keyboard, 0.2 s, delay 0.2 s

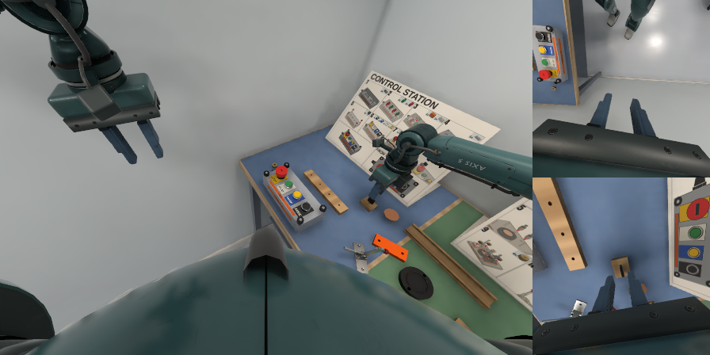R 345 497 356, 0 100 0, 86 0 51, 24. L -216 237 256, 0 100 0, -94 0 -34, 33. Base. Head 0 50. Camera 1431, 0 77 64, 100 0 0

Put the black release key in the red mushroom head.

R> d1 f10 w1 e1
